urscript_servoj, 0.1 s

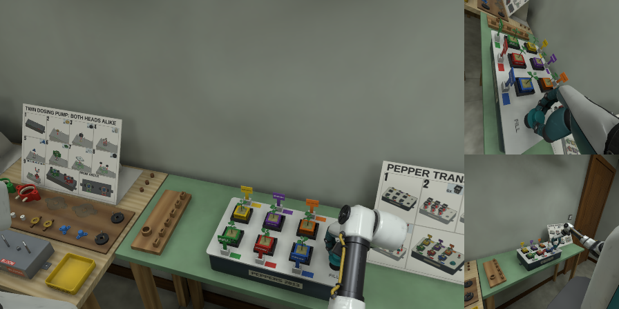R joints 25 49 81 71 -81 -41, 495 -476 128, 0 0 -100, 81 59 0, 19, tips 15 29 124, 24 62 125, 7 64 125, -10 43 56, -22 42 51. Torso joints 424. Base. Camera -185 -373 997, 76 18 -63, 18 -98 -6
servoj([0.4328, 0.8588, 1.4206, 1.2423, -1.4103, -0.7140])
rq_move(204)
set_thumb([0.015, 0.029, 0.124])
set_index([0.024, 0.062, 0.125])
set_middle([0.007, 0.064, 0.125])
set_ring([-0.010, 0.043, 0.056])
set_little([-0.022, 0.042, 0.051])
set_torso([0.424])
set_base([0.000, 0.000, 0.0000])

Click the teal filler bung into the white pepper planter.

servoj([0.4277, 0.8569, 1.4195, 1.2412, -1.4049, -0.7171])
rq_move(242)
set_thumb([0.017, 0.045, 0.119])
set_index([0.023, 0.055, 0.123])
set_middle([0.006, 0.054, 0.121])
set_ring([-0.011, 0.042, 0.056])
set_little([-0.021, 0.041, 0.052])
set_base([0.000, 0.000, -0.0005])
